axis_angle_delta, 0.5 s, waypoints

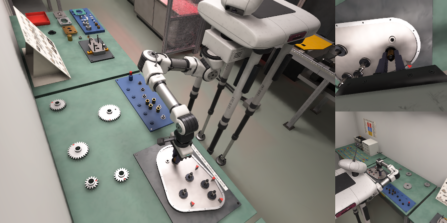R 631 314 43, 1 0 -100, -12 -99 0, 19. Base. Camera 1008 650 832, -44 -53 -72, -84 53 13

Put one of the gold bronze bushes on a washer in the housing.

position: 0.0 0.0 -0.1; gripper: 3.4
base: 0.0 0.0 0.0
